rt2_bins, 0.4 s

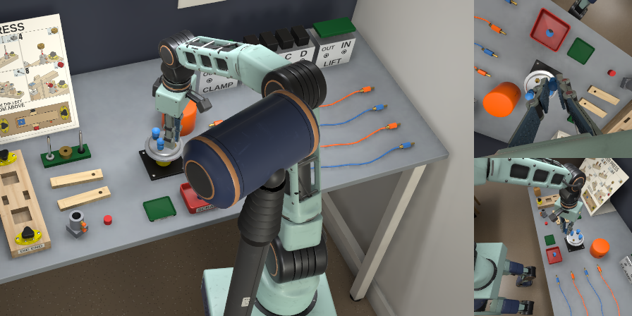R 438 197 1012, -1 0 -100, -85 52 1, 16. Base. Camera -798 423 2427, 62 -20 -76, -17 -98 12

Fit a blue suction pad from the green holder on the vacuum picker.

0 159 117 127 128 128 128 255 128 128 128
